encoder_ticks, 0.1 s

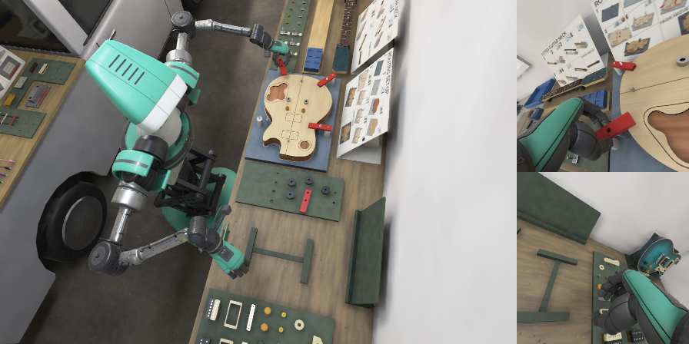R joints 114 92 -85 119 71 -86 51, 453 -416 207, 0 1 -100, 91 -42 0, 28, tips 15 25 124, 21 68 125, 4 69 125, -12 69 122, -27 71 109. L joints 86 111 -79 114 72 -58 39, 405 546 103, 0 0 -100, -88 -47 0, 19, tips 15 -29 124, 24 -62 126, 6 -63 125, -10 -42 56, -22 -42 51. Torso joints 233. Base. Camera 649 -575 1303, -17 40 -90, 97 23 -8
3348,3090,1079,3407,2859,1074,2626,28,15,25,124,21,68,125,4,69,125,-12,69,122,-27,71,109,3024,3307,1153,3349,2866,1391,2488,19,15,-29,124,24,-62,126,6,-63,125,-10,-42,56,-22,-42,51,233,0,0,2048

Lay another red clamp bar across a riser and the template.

3347,3090,1079,3407,2859,1074,2626,28,15,25,125,21,68,125,4,69,125,-12,70,122,-28,72,109,3024,3306,1153,3351,2862,1390,2494,4,17,-48,119,22,-52,123,6,-55,122,-11,-42,57,-21,-42,51,233,0,0,2048
